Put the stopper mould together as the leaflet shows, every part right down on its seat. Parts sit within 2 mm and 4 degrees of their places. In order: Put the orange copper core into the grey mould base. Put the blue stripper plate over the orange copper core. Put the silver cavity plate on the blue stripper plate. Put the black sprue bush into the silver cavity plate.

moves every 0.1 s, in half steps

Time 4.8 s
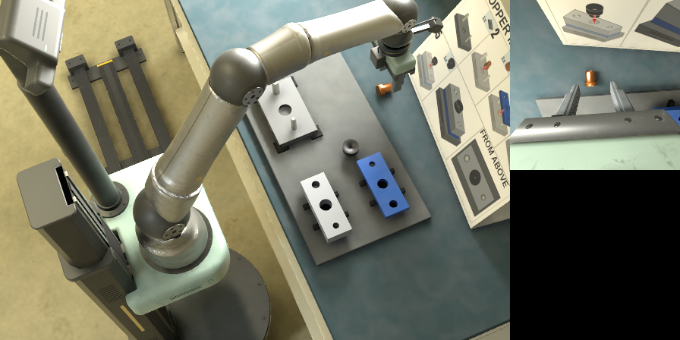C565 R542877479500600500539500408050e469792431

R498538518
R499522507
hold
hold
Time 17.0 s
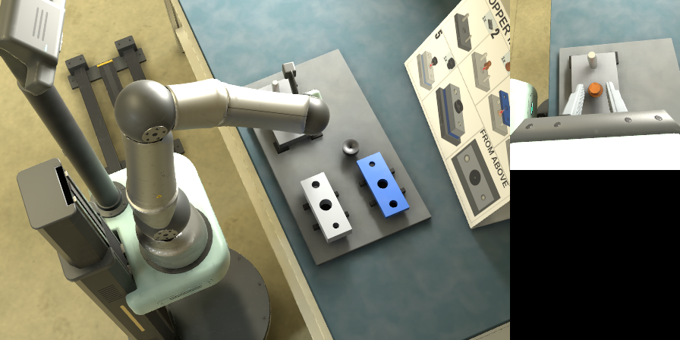C565 R484877466477579556592500538036e432775406

R521448482499500499511
R540454464492500497500
R559466448483500494524
R571482436476500490500
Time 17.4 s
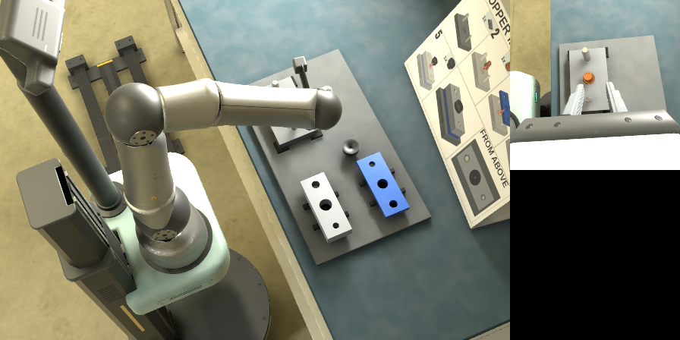C565 R493867459479583551593500538036e430775405

R576492429470500487537
R579500426468500487500
R579506426466500486505
R579508426466500486500
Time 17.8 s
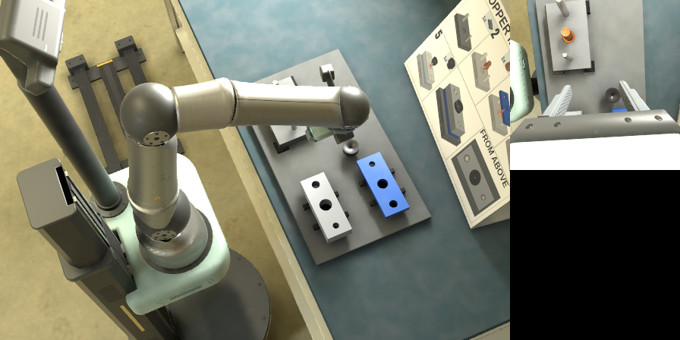C565 R510867442488595530593500538078e436775405

R579510426466500486500
R580512427466500486500
R576514429469500488500
R566524438477500491500
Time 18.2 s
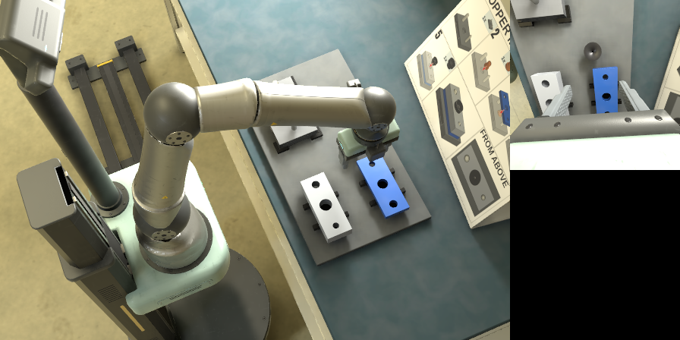C565 R527869426497600507593501538078e446777406

R554534452486500494500
R531534472493500496500
R514530489
R504516496
